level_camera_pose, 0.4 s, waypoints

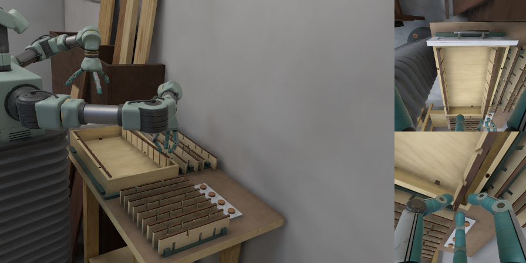R -68 584 1265, 0 100 -1, 88 1 48, 30, tips 0 -23 147, 19 11 147, -20 12 147. L -450 450 1556, 0 100 1, 44 -1 90, 142, tips 0 109 127, 95 -55 129, -95 -55 129. Base. Camera 715, 4 37 93, 99 -11 0
R483646566500600499588501548030t500500500i500500500m500500500 L388612639500600501544499590142t500500500i500500500m500500500 B500500500

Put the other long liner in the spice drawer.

R483647569500600499583500556030 Li501499499m499499499
